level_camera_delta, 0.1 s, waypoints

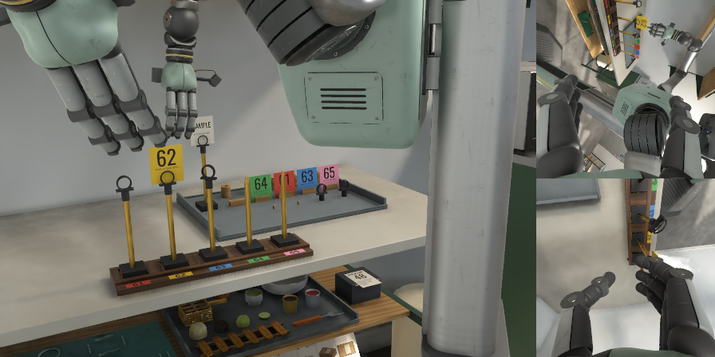R -213 220 1220, -11 99 -12, 42 -7 -91, 29, tips 0 -24 145, 23 22 147, 0 22 147, -23 22 147. L -133 32 531, 18 47 86, -9 -87 49, 126, tips 0 76 145, 23 -74 147, 0 -74 147, -23 -74 147. Base. Camera 527, -1 27 96, 100 3 0

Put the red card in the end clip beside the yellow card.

R514522535500500500499t500500500i500499500m500500500r500500500 L500500499499500500500i500500500m500500500r500500500 B500501500
